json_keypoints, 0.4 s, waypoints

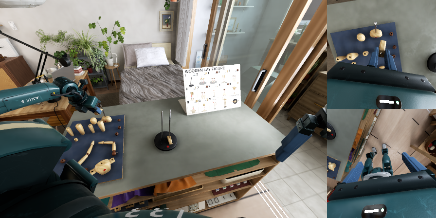R 326 -133 363, 0 0 -100, 0 -100 0, 110. L 355 598 157, 40 16 -90, 35 -94 -1, 18. Base. Head 31 38. Camera 103 45 570, 67 41 -62, 52 -86 0
{"right": {"points": [326.4, -133.2, 483.0, 326.4, -68.0, 363.1, 326.3, -198.0, 362.9]}, "left": {"points": [307.1, 578.8, 264.9, 361.9, 580.4, 156.5, 348.7, 615.8, 156.9]}, "base": [0.0, 0.0, 0.000], "head": [0.545, 0.671]}

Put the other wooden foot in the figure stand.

{"left": {"points": [317.6, 549.2, 288.6, 366.9, 527.7, 179.9, 370.6, 563.1, 180.4]}, "base": [-0.3, 0.0, 0.000]}
